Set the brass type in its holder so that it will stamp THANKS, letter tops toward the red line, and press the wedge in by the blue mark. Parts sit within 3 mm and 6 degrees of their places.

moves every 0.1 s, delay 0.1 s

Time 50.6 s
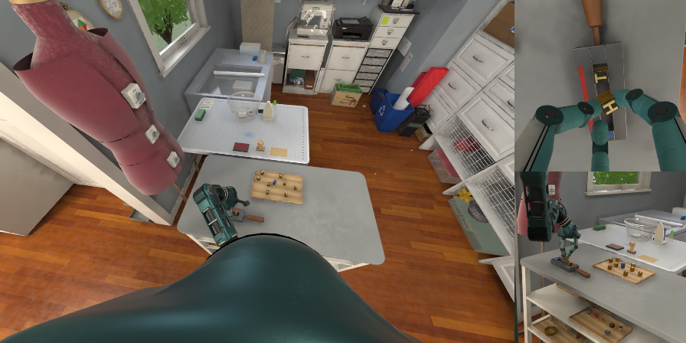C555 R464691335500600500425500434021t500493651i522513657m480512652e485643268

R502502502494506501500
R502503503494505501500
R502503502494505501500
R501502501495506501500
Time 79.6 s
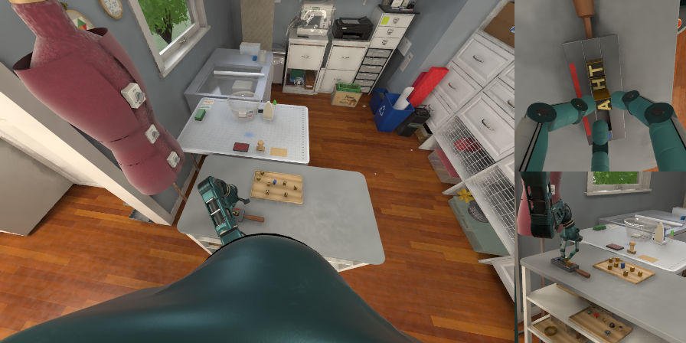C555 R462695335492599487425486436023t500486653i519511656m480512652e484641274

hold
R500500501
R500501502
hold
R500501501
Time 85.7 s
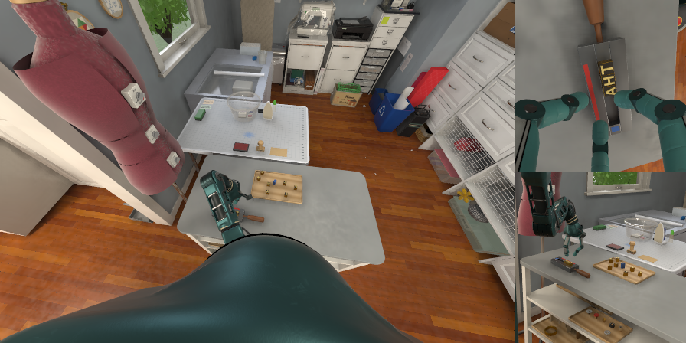C555 R467689341493599488421487440032t500476652i522513653m480512652e484639278

R521491531502509498500
R523490534503510498500
R524489536503510498500
R524490538502510497500
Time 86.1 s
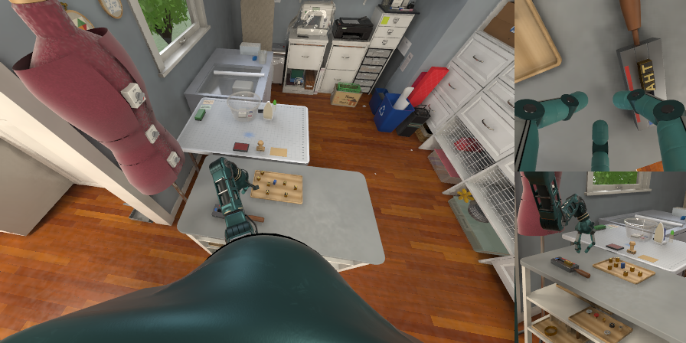C555 R475686354494599492414491450032t500476652i521512653m480512652e484636286

R525491539502511497500
R525491538503511497500
R525490538503510497500
R524490536502510498500
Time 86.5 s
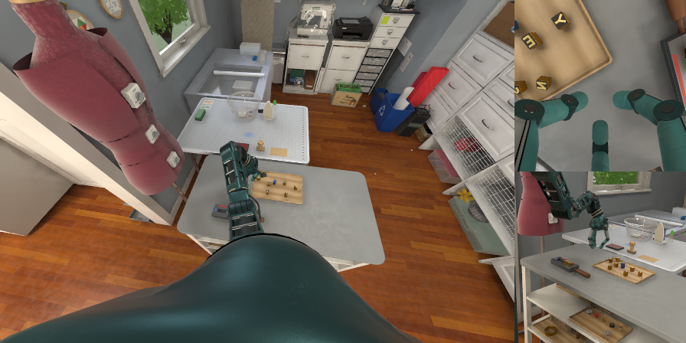C555 R486682371497600495407496465032t500476652i521512653m480512652e486626301

R522490532502509498500
R519492528502508498500
R515494522502506498500
R511495516502505498500
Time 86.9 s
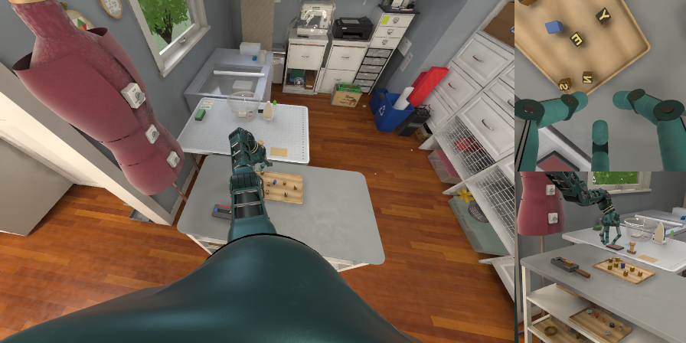C555 R495678385499600498403499477032t500476652i521512653m480512652e488610316

R506497508
R502499502
hold
hold
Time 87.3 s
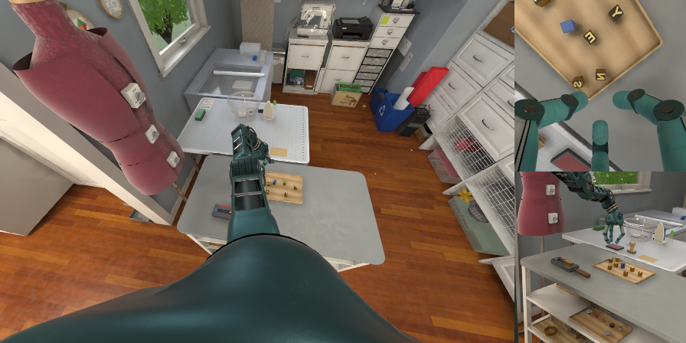C555 R498677388500600499402500480032t500476652i521512653m480512652e489601322

hold
R500505500e500501501
R500513500e500509502
R500520500e500514502
R500525500e499508506
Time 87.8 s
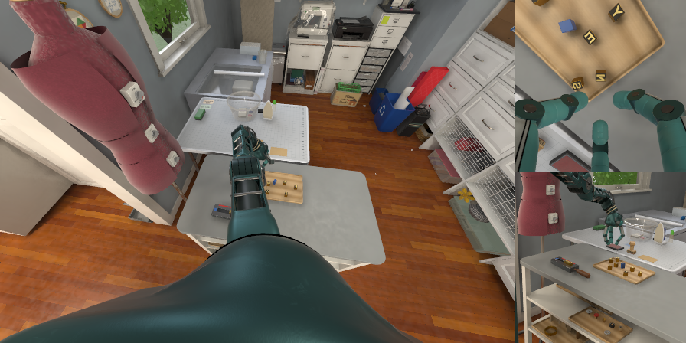C555 R497678388501600500402500480032t500476652i521512653m480512652e488600322

R500524501e499509506
R500522500e500517502
R500520500e500522499
R500516500e501530495
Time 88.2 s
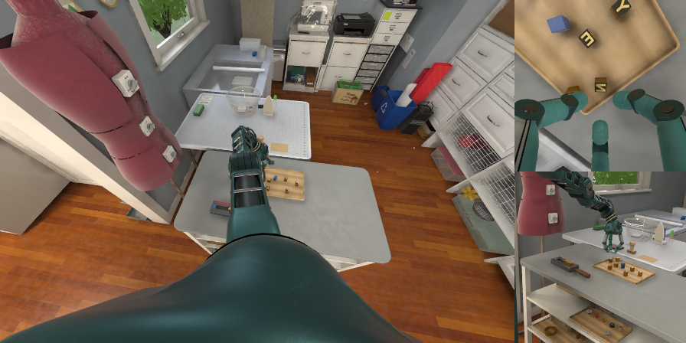C555 R498679388501600499402500480032t500476652i521512653m480512652e488596324

R500509500e501528494
hold
hold
hold
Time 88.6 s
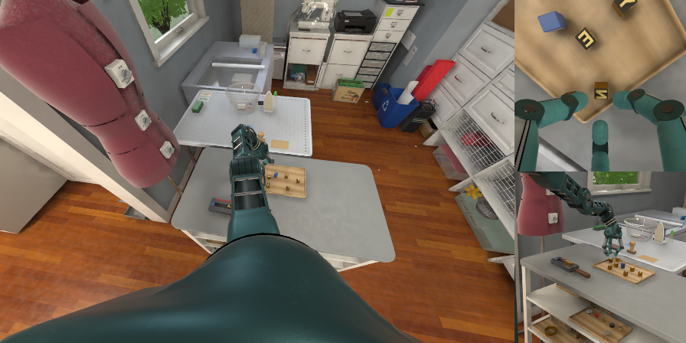C555 R497677388501600499402500480032t500476652i521512653m480512652e488600322

hold
hold
R500504500e500504500
R500510500e500511500
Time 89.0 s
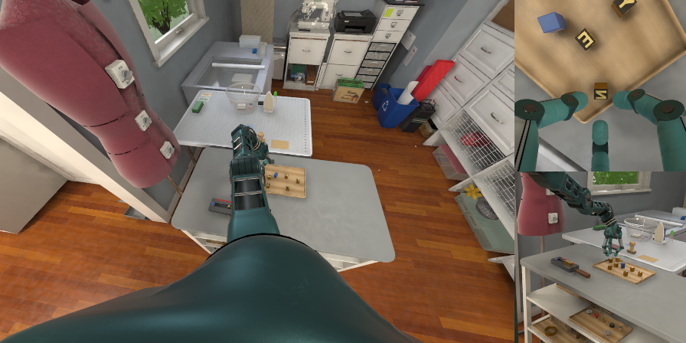C555 R497678388501600499402500480032t500476652i521512653m480512652e488600322

R500516500e500517500
R500517500e500517500
R500512500e500512500
hold
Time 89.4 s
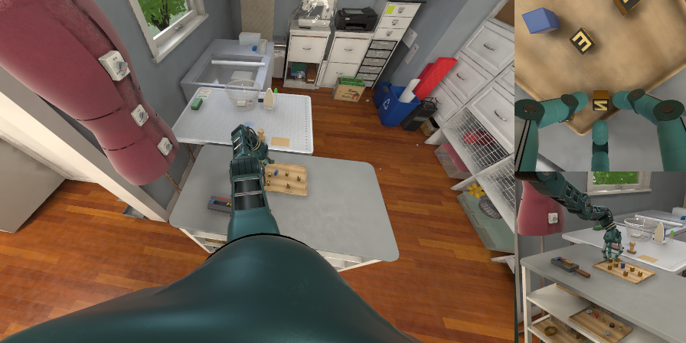C555 R497678388501600499402500480032t500476652i521512653m480512652e488599322

hold
hold
hold
R499501501e500497502
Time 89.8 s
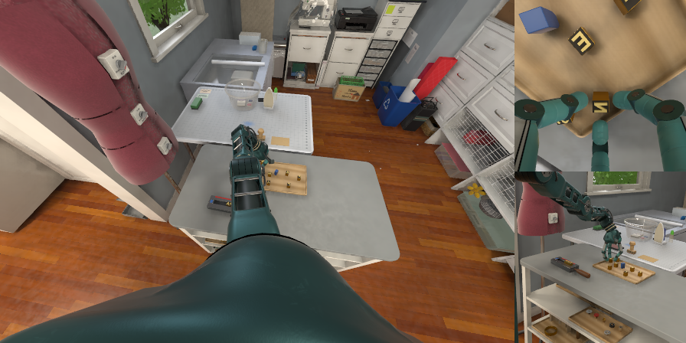C555 R497678388501600499402500480032t500476652i521512653m480512652e488600322

hold
R498500501m499501500
hold
Rm498501501
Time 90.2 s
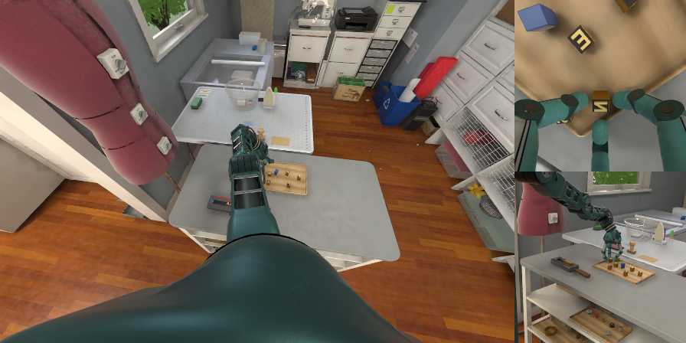C555 R497677388501600499402500480032t500476652i521512653m480512652e488598323

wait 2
Rt500505501i497498501
Rt500505500
Rt500505500
Ri497498500
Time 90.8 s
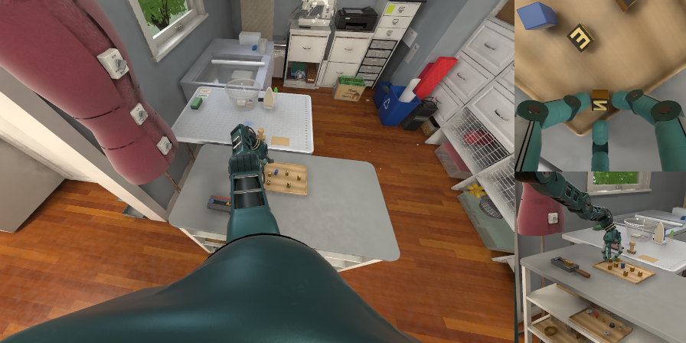C555 R497677388501600500402500480028t500480653i520511654m480512652e488598323

Ri497498500
Ri496498500
Ri496498500
Rt500501500i496498500
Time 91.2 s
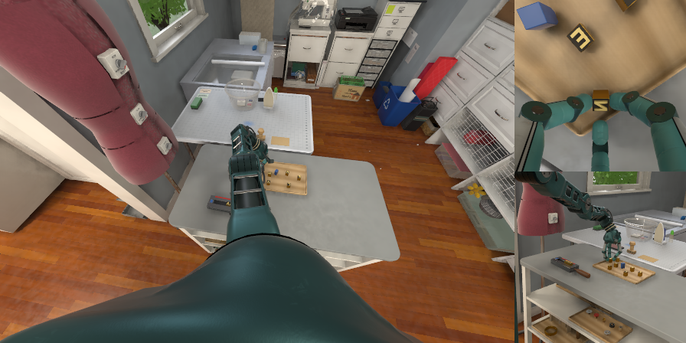C555 R497677388500600500402500480025t500481653i517510654m480512652e488598323

Rt500502499i495497499
Rt500503498
Rt500504498
Rt500505498
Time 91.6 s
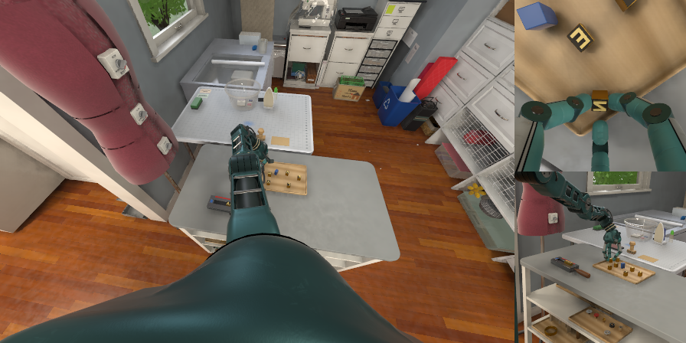C555 R497677388501600499402500480024t500481653i515509655m480512652e488598323

R500500500
R500495500e500491502
R500487500t500500501e500483502
R500479500e500482499
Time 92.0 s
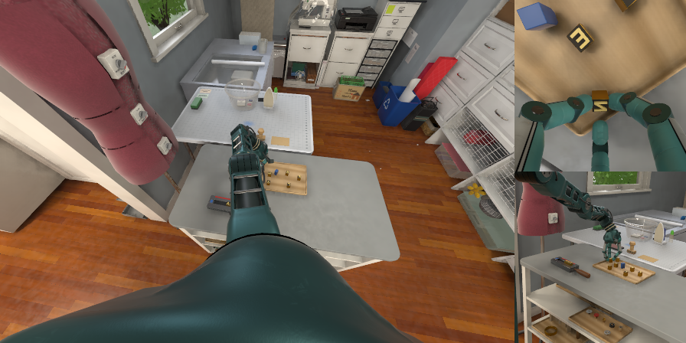C555 R497677388500600499402500480024t500482652i516509655m479512653e488596324

R500476499e501486497
R500476499t500502499e501486497
R500480500t500504497e500476501
R500488500t500505496e500476504
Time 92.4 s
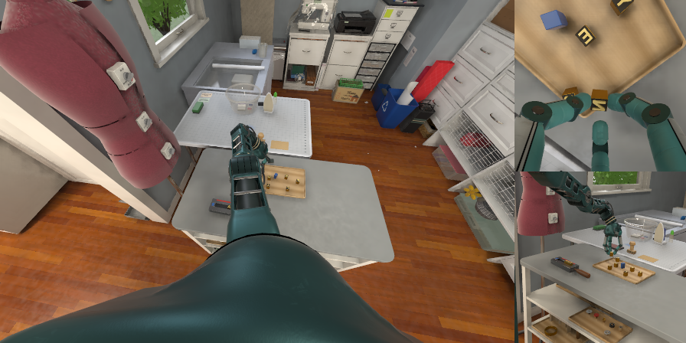C555 R497677388500600500402500480024t500480654i515508655m479512653e488599323

R500496500
hold
hold
hold
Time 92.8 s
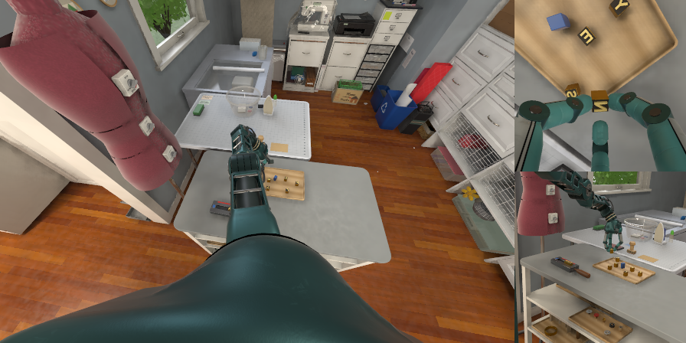C555 R497678388501600499402500480024t500482651i515509655m479512653e488597324

R497499496500499500500
R494499491500497500500
R491500486500495500500
R489499484500494501500
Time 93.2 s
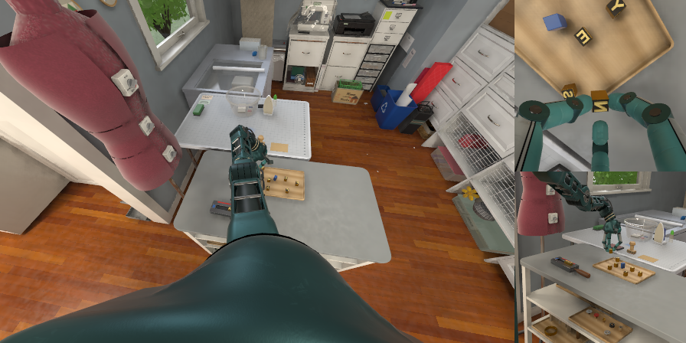C555 R495678386501600499402500478024t500482651i515509655m479512653e488606319

R487500481499494501500
R484500478499493500500
R480500475499491500500
R479500472499490500500
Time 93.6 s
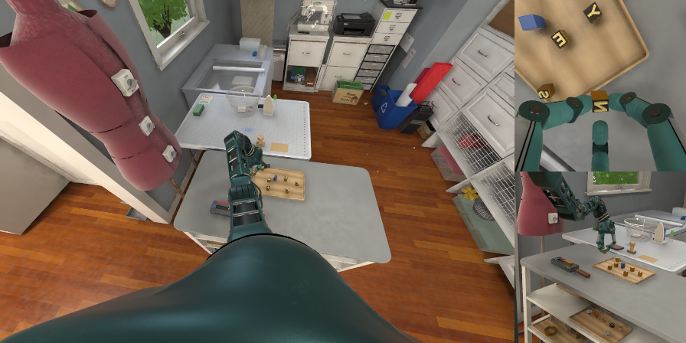C555 R490677378500600499405500469024t500482651i515509655m479512653e486619308

R477500469500489501500
R475500467500488501500
R474501466499488500500
R474502465499488500500
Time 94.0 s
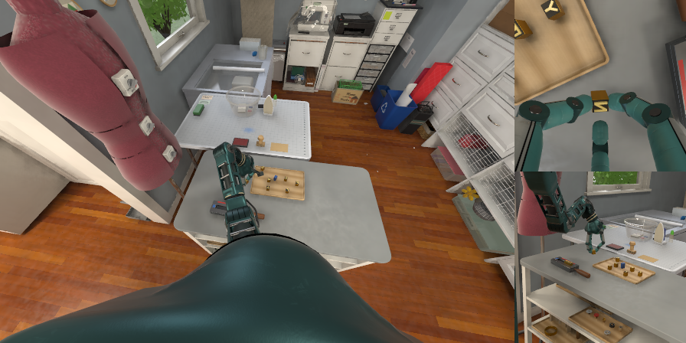C555 R480677365500600499412499453024t500482651i515509655m479512653e484630295

R474502466499488501500
R475502467499489501500
R478501471499490501500
R481501475499491500500
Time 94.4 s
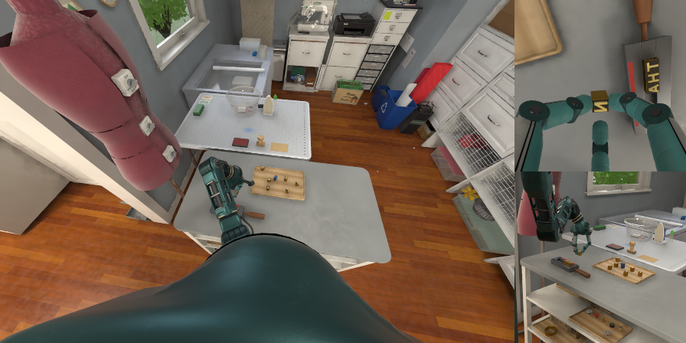C555 R468678350500600498421499438024t500482651i515509655m479512653e482637282

R484501478499492500500
R486500480499493501500
R487501483499494501500
R489501486500495500500
